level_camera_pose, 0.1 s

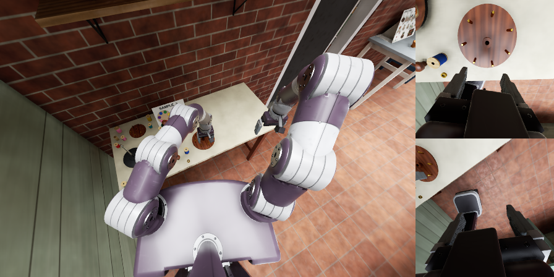R 294 609 405, 0 100 0, 100 0 10, 94. L -16 836 484, 0 100 0, 97 0 22, 76. Base. Camera 1740, 0 86 51, 100 0 0
R574652351500600500600500510094 L496709371500600500597500522076 B500500500

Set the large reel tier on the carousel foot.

R573652351
